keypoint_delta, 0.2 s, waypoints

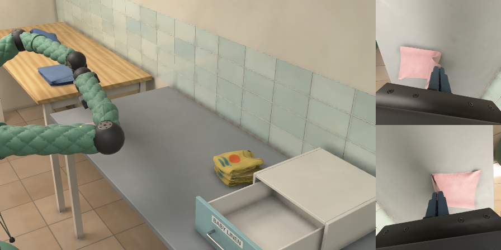R -396 915 1921, 25 95 20, -85 32 -42, 3. L -438 886 2025, 32 95 8, 85 -32 41, 2. Base. Camera 1020, 0 45 89, 100 -1 0

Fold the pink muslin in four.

R491500495504498501512497505 L493502497502498502510496505 B500500500
